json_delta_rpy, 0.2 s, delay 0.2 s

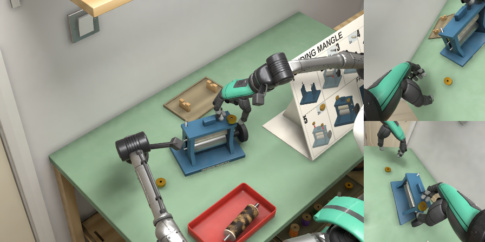R 562 40 959, 0 0 -100, 92 39 0, 39, tips 15 20 124, 24 74 125, 6 74 125, -10 41 64, -21 38 58. L 631 310 903, 0 0 -100, -82 57 0, 56, tips 15 -11 124, 21 -82 126, 4 -82 125, -13 -83 121, -28 -85 109. Base. Camera -108 850 1967, 52 -49 -70, -68 -74 1

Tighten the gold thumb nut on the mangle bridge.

{"right": {"position": {"x": 0.4, "y": -0.2, "z": 7.6}, "grip": 0.53, "thumb": {"thumb_x": -0.1, "thumb_y": -2.9, "thumb_z": 0.0}, "index": {"index_x": 0.0, "index_y": 2.5, "index_z": 0.0}, "middle": {"middle_x": 0.0, "middle_y": 2.8, "middle_z": 0.0}, "ring": {"ring_x": 0.0, "ring_y": -1.0, "ring_z": 0.5}}}
